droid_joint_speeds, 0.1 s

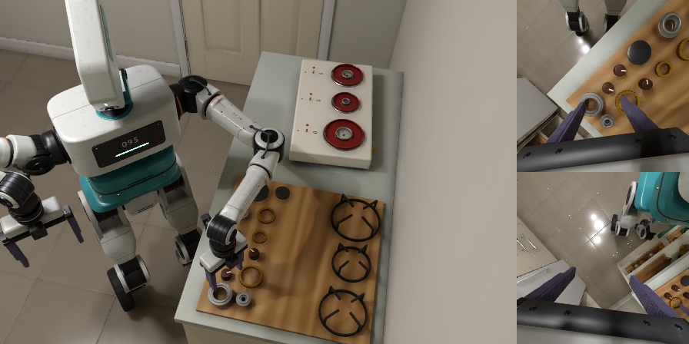R joints -6 131 30 116 -45 89 -141, 330 -292 283, 0 0 -100, 0 100 0, 128. L joints 91 21 -89 78 -89 92 -110, 523 91 83, -1 0 -100, -21 98 1, 84. Torso joints 353. Base. Camera 1138 -163 1452, -52 30 -80, 50 87 0

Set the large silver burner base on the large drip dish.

[0.00, 0.00, 0.00, 0.00, 0.00, 0.00, 0.00, 0.00, -0.02, -0.38, -0.01, -0.50, -0.01, -0.01, -0.26, 0.35, 0.000, 0.000, 0.000, 0.00]
